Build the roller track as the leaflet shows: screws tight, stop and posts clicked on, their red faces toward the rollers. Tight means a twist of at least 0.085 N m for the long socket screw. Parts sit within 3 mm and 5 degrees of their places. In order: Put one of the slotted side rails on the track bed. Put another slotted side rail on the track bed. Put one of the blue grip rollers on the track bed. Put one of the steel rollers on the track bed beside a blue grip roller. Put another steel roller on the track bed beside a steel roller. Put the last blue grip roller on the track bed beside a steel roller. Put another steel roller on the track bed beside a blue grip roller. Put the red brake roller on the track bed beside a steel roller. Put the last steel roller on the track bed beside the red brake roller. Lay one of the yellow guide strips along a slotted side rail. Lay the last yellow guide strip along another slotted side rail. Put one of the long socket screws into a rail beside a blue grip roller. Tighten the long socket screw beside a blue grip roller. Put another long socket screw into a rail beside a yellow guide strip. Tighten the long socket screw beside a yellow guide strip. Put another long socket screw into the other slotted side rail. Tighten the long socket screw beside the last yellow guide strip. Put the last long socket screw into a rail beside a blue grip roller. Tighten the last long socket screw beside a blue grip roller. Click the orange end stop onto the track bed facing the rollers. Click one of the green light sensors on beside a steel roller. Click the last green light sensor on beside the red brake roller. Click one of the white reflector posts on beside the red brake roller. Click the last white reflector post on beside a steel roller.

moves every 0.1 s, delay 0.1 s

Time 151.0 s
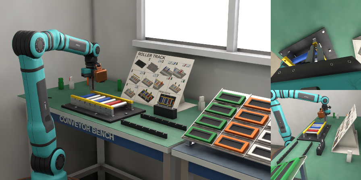C514 R435653845500600500586499551008

hold
hold
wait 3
R501489498
R505479495500497500500
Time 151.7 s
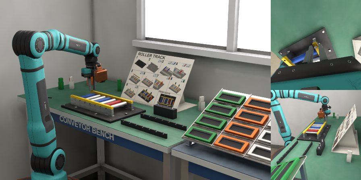C514 R435653845500600500585500552018

R519474485500489500500
R534477475500478500500
R546486466500466500500
R551492463500457500500
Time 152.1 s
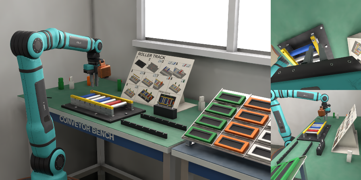C514 R440646842500600500579500561018

R553496461500451499500
R553498461500449499500
R554499461500449499500
R554500461500449499500
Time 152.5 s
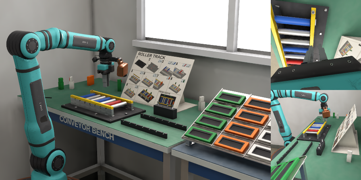C514 R458644830499600501536500593018

R554500461500449498500
R555500460500448498500
R555499459500447498500
R556499459499446499500
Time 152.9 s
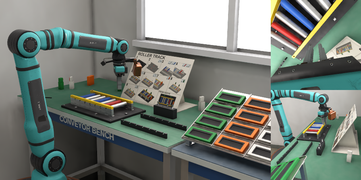C514 R475644819499600501484499599018

R556500459499446499500
R557500459499446499500
R558500458500446499500
R558500457500446499500
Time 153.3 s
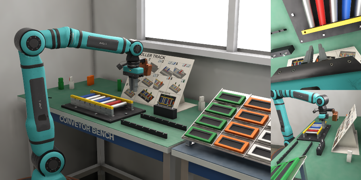C514 R497644804499600501423499564018

R559500457499448499500
R557501458499452499500
R548504465499466499500
R536506473500480499500
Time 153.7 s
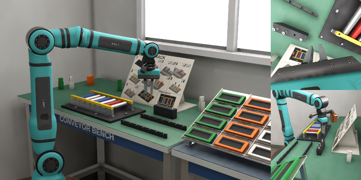C514 R517644790500600501400500507018

R520505485
hold
hold
hold
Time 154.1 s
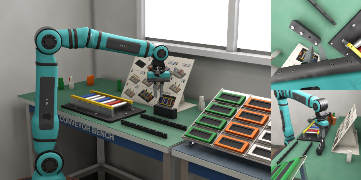C514 R527646783500600501401500489018

R499499500499500500500
hold
R499503499
R498510499
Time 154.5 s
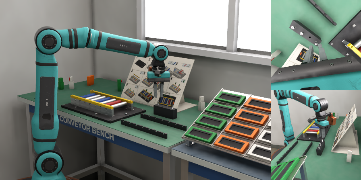C514 R527646783500600500401500489018

R498517499
R498518499
R499515499
R499508500
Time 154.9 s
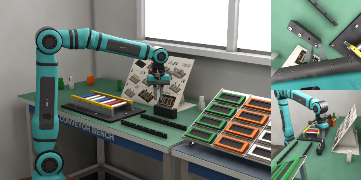C514 R526651783500600500401500489018

hold
hold
hold
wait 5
R498498500500500500482
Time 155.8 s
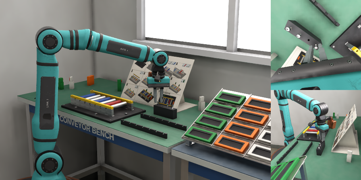C514 R526653783500600500401500489018

hold
hold
R499499500
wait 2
R499487500
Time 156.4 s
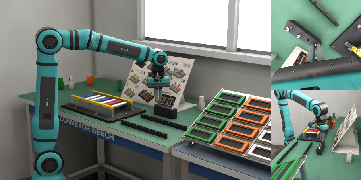C514 R526653783500600500401500489008

R499475500
R499464500
R498460500
R492458500500497500500
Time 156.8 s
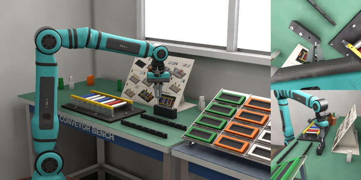C514 R526645783500600500401500489008

R483458501500491500500
R469464505500473500500
R457474510500454500500
R449484516500440500500
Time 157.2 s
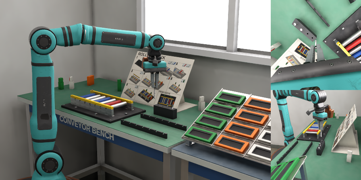C514 R520632784500600500404500472008

R447492521500434500500
R446500520500433501500
R447507516500436501500
R454513509500448501500
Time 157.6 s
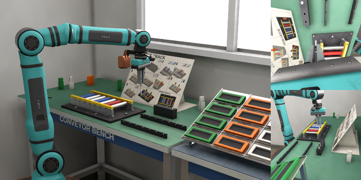C514 R502630790500600500451500413008

R465516505500463500500
R479513502500480500500
R490507501500491500500
hold
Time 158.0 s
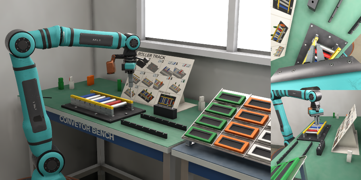C514 R491634791500600500492500400008

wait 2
R499499499
R499501499
R499503499
R499505500
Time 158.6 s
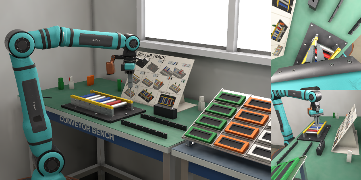C514 R491635791500600500493500400008

R499506500
R499506500
R499505500
R499505500
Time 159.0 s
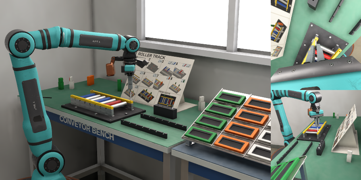C514 R490637791500600500493500400008

R500505499
R500505499
R500505499
R500505499
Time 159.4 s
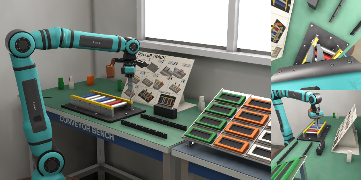C514 R491639791500600500493500400008

R499505499
R499504499
R499503500
hold
